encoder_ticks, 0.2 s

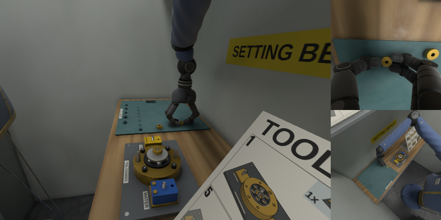R joints 113 28 -124 100 -64 16 0, 793 -153 13, 0 0 -100, -94 35 0, 18, tips 0 -22 158, 15 19 160, -15 19 160. Torso joints 617. Camera 394 -649 328, 49 79 -37, 86 -51 5
3331,2364,636,3185,1318,2225,2052,18,0,-22,158,15,19,160,-15,19,160,617

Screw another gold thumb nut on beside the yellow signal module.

3340,2367,638,3189,1314,2232,2038,3,0,-20,157,15,17,159,-15,17,159,617
